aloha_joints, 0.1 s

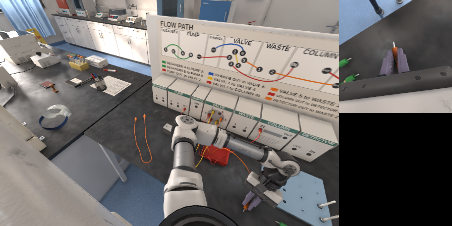R joints -32 77 102 114 -101 -96 113, 519 -162 17, -48 14 -86, 28 96 0, 11. Torso joints 684. Base. Head 30 44. Camera 241 41 660, 62 36 -69, 50 -87 0
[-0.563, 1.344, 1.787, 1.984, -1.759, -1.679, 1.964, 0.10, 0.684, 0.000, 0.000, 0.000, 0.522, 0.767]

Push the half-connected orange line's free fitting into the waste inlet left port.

[-0.563, 1.372, 1.761, 2.002, -1.796, -1.688, 1.950, 0.00, 0.685, 0.000, 0.000, 0.000, 0.522, 0.767]
